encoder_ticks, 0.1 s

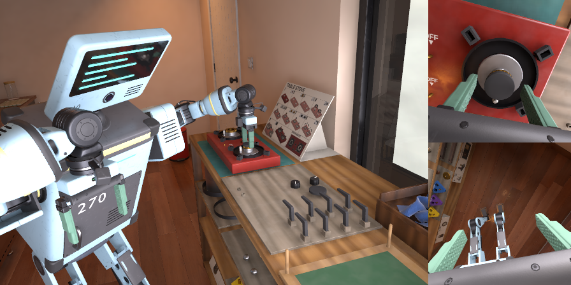R joints 137 45 -76 125 -62 104 -95, 352 -175 1110, 0 0 -100, 0 -100 0, 110. L joints -51 60 96 110 90 -108 41, 208 637 997, 0 0 -100, 78 -62 0, 69. Torso joints 406. Base. Camera 929 -491 1479, -59 74 -33, 79 60 -8
3602,2561,1180,3473,1346,3227,971,110,1469,2730,3141,3302,3068,822,2519,69,406,0,0,2048

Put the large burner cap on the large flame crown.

3602,2561,1180,3473,1346,3227,970,110,1469,2732,3146,3300,3070,816,2519,69,406,0,0,2048
